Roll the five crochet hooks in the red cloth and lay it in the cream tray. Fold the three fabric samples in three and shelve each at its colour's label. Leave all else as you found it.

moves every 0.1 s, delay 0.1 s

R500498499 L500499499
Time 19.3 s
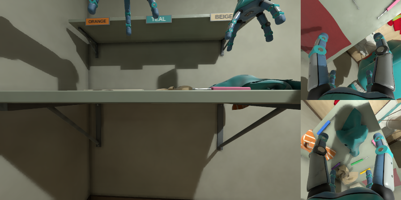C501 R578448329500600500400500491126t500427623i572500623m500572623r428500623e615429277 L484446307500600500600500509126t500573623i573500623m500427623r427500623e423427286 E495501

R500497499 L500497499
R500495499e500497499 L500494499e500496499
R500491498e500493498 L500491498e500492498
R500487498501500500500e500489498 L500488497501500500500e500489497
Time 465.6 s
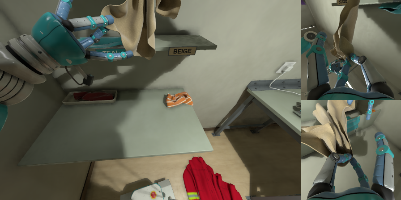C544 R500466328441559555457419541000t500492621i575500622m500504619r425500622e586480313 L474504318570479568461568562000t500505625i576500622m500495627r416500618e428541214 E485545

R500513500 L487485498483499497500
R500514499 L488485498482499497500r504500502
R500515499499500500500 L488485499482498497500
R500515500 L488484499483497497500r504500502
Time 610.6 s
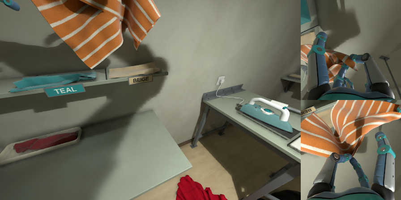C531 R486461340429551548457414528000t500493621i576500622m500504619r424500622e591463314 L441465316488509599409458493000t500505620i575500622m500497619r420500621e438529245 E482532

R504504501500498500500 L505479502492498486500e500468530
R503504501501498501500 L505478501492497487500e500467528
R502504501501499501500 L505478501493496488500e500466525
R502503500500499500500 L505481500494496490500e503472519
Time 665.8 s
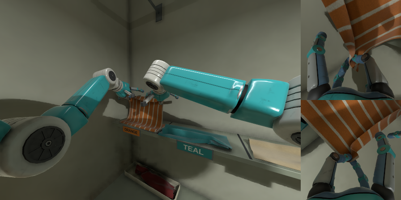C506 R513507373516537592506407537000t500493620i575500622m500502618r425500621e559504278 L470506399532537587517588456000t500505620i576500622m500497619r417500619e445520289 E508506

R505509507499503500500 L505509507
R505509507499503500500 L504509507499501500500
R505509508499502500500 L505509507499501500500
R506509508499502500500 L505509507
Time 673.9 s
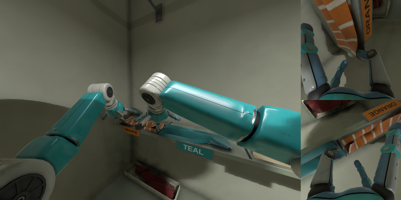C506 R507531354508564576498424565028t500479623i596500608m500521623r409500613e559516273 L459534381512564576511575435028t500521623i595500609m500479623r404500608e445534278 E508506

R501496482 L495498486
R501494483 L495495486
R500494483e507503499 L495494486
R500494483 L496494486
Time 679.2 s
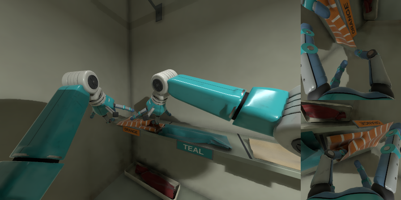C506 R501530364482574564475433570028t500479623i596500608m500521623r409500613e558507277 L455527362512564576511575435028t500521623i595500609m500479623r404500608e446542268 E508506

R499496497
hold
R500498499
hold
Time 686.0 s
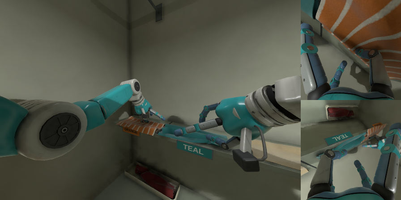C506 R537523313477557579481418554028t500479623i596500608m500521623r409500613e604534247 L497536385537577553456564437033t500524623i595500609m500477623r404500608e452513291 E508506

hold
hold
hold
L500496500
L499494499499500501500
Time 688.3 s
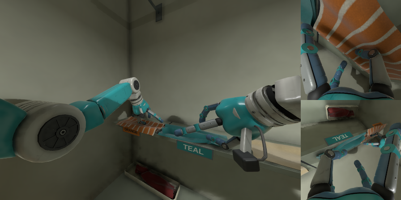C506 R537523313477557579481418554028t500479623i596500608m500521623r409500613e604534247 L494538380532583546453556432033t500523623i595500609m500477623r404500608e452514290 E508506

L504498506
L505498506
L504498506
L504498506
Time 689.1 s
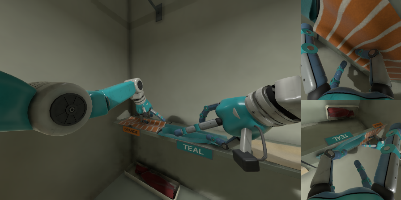C506 R537523313477557579481418554028t500479623i596500608m500521623r409500613e604534247 L497538385532583545453556432034t500524623i595500609m500477623r404500608e454504294 E508506

L500498500
hold
hold
L500493499t500501500
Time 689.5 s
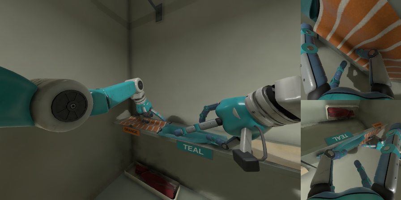C506 R537523313477557579481418554028t500479623i596500608m500521623r409500613e604534248 L497538386532583545453556432034t500524623i595500609m500477623r404500608e454503294 E508506

L500487499
L500480499
L500475498t500501500m500498500
L498474493501501500500
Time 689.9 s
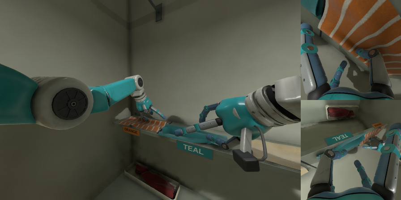C506 R537523313477557579481418554028t500479623i596500608m500521623r409500613e604534247 L497533386532583546453556432034t500525624i595500609m500477623r404500608e454502295 E508506

L495475489502501499500t500503500m500496500
L493478485503501498500
L492479483503502498500t500503500m500496500
L492482480503503498500t500503500m500496500
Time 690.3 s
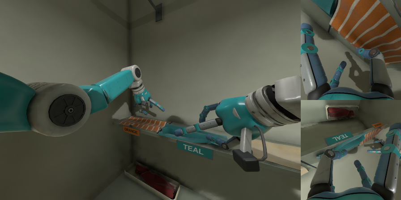C506 R537523313477557579481418554028t500479623i596500608m500521623r409500613e604534247 L496523382534581548453559434040t500527624i595500609m500474623r404500608e453506293 E508506

L492484479504502497500t500503500
L491486479503502497500t500504500m500495500e499520489
L491487479503502498500m500497500
L491487478503502498500t500505500m500495500
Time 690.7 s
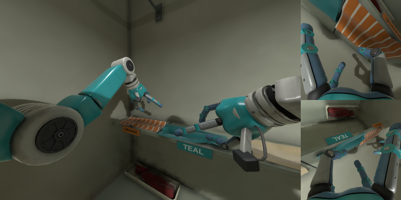C506 R537523313477557579481418554028t500479623i596500608m500521623r409500613e604534247 L492517373539577550453564439047t500530624i595500609m500470623r404500608e451516290 E508506

L492488477503503498500t500503500m500497500
L492488477503503497500t500505500m500495500
L492490477502502497500t500503500m500497500
L492492476502502498500t500505500m500494500
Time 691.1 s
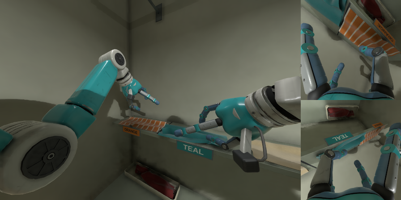C506 R537524313477557579481418554028t500479623i596500608m500521623r409500613e604534247 L489512364544573552453568444056t500535624i595500609m500465623r404500608e450523285 E508506

L493494476502503498500t500503500m500497500
L495495480502502498500t500504500m500495500
L496497485501501499500
L498498491
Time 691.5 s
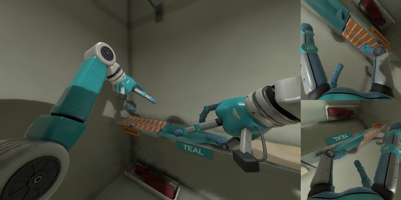C506 R537524313477557579481418554028t500479623i596500608m500521623r409500613e604534247 L486510355548570553454572448065t500539624i595500609m500461623r404500608e449529281 E508506

hold
hold
R498501497t500499500m500501500 L505499501t500499500m500501500
R497505495501501500500t500496500m500504500 L510499502500500501500t500497500i501500500m500503500
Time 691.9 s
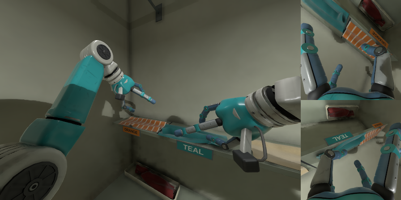C506 R537524313477557579481418554028t500479623i596500608m500521623r409500613e604534247 L485510352548570553454572448069t500541624i595500609m500459623r404500608e449529281 E508506

R495510492502502500500 L517500503499500502500t500492498m500510498r501500501
R494514490502502501500m500504500 L522501504498500502500t500496500m500503500r499500500
R494515489502502501500t500496500m500505500 L524503503498500502500t500494499i499500501m500509499r501500501
R495515490502502500500 L524503503498500502500t500487497i496500503m500518495r505500504
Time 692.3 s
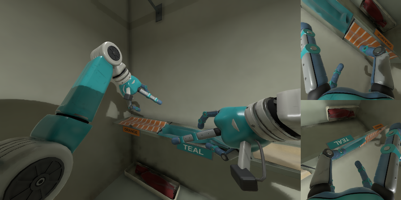C506 R535528310479556580482417553035t500475623i596500608m500524623r409500613e603537244 L492511354547572552452570446057t500535623i597500608m500465622r404500608e452527281 E508506

R495515491502501500500t500495500m500505500 L525504502498500501500t500497499i499500500m500505499r501500500
R496516493501501501500 L525504502498500501500t500490497i498500501m500513496r501500500
R497517494501501501500t500495500m500505500 L524506501498500502500t500504502i503500498m500493503r495500496
R498518494501501500500 L524506500498500502500m500495503
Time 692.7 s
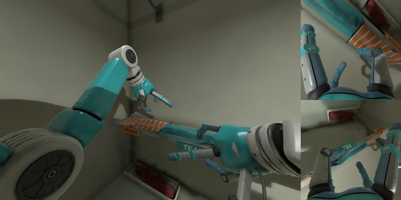C506 R533536307480553582484416551045t500471623i596500608m500529623r409500613e602542237 L503514356545575549451567444040t500528621i594500610m500474620r409500613e456524282 E508506

R499517494t500496500m500505500 L523506500498500502500t500504502m500494503
R500515493500501500500t500497500 L523506499498500502500t500499501m500500501e504492504
R501515493t500496500m500504500 L523507499498500502500t500494499i498500501m500509498r499500499e502492504
R502515492500501500500m500504500 L522508499498500502500t500498500i499500500m500503500r499500499e504492503
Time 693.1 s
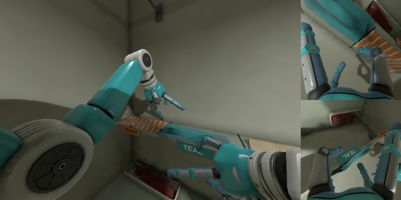C506 R533544304481553583485415551054t500466623i596500608m500534623r409500613e602545231 L513517356542578547448563442046t500530623i597500608m500471623r404500609e460520283 E508506

R503515492t500496500m500504500 L523509498t500495499i499500501m500507498e507492502
R505516491500501500500t500497500m500504500 L523510498498501501500t500489496i498500502m500515494r502500502e505492502
R506517491500501500500t500496500m500504500 L521510498498501502500t500498500i501500500m500503500r499500499e503490505
R506519491500501500500t500496500m500504500 L518511499498500502500t500493497i497500502m500511496r501500501e502491504
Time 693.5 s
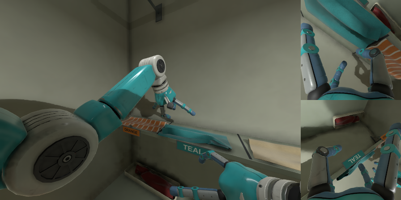C506 R534551301482553583486415551062t500462623i596500608m500538623r409500613e603547224 L523522356540580544447560440031t500523622i596500609m500479621r405500610e462517284 E508506

R506520492500501500500t500496500m500504500 L514512500t500505503i502500499m500491504r498500498e503494502
R506521493500501500500t500496500m500504500 L510513499499500501500t500504502e503498499
R505522493 L507513498e500500501
R505523493500501500500t500496500m500504500e504501486 L506513499499500500500e497500502
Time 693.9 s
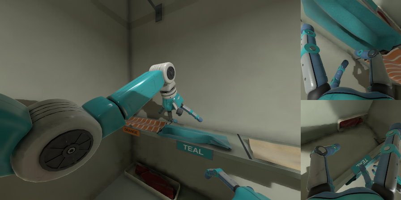C506 R537561298484553583486415551071t500458623i596500608m500542623r409500613e606548216 L530529356538582542445557439029t500523622i595500609m500480622r405500610e464514285 E508506

R505523493 L504514499e498501501
R506522494t500497500m500503500 L503513499500500501500
R505517495 L502511499
R503511496500501500500 L501507499500500500500
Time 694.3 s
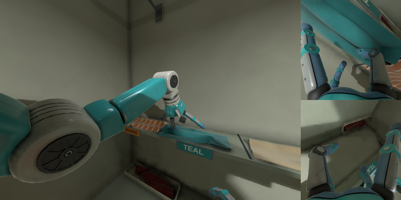C506 R540571296484553583487415551078t500454623i596500608m500545623r409500613e607548210 L532535356537583542445556438036t500525623i596500609m500475623r406500610e463514285 E508506

R501505497 L499504499
R500500499
Lt500504501
Lt500505502
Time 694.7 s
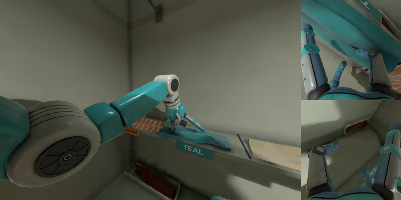C505 R540575295485553583487415552079t500453623i596500608m500546623r409500613e607549207 L532537356538583542445556439033t500522622i596500609m500475623r406500610e463515285 E508506

Lt500506502
hold
L500500501t500507502
L501500503
L502500505t500507502
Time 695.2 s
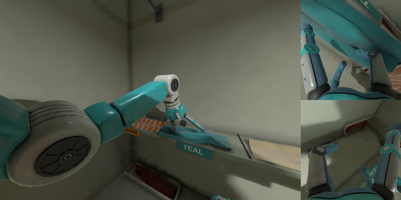C505 R540575295485553583487415552080t500453623i596500608m500546623r409500613e607549207 L532537356537583542445556438034t500522622i596500609m500475623r406500610e463515285 E508506

L504498505
L504498505
L504498506t500501501
L503498505
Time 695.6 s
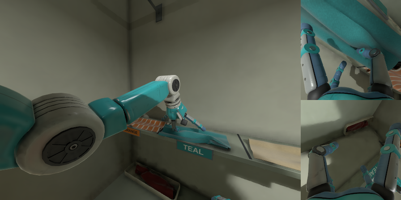C505 R541575295485553583487415552080t500453623i596500608m500546623r409500613e607549207 L534538358537583542445556438039t500528624i596500609m500475623r406500610e465511286 E508506

Lt500499500
hold
Lt500499500
Lt500499500
Lt500499500
Lt500499499
Lt500499499
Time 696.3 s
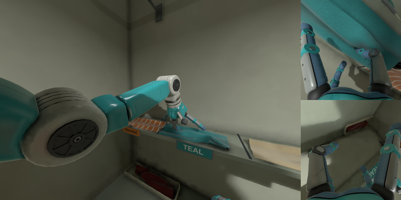C506 R540575295485553583487415552080t500453623i596500608m500546623r409500613e607549207 L534538359537583542445556438037t500526624i596500609m500475623r405500610e466510286 E508506

L500495500r498500498
L500489500
L499480499
L499472498
L494471496501500499500t500503500m500497500
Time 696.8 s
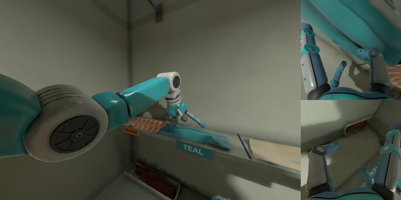C506 R540575295485553583487415552080t500453623i596500608m500546623r409500613e607549207 L534533360537583542445556438037t500525623i596500609m500475623r406500610e466508287 E508506

L485474491502500497500
L477480487503500496500t500505500m500494500
L473484486504500496500t500504500
L473488487505500496500t500506500m500494500
